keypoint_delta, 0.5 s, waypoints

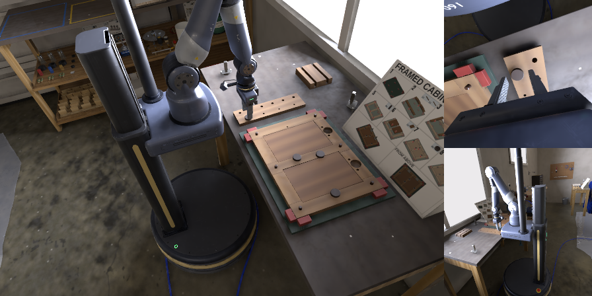R 23 796 913, 0 100 0, -30 0 95, 46. Base. Camera 846, -8 74 67, 99 10 0

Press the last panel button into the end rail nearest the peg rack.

R501502500502500500502500500 B500500500
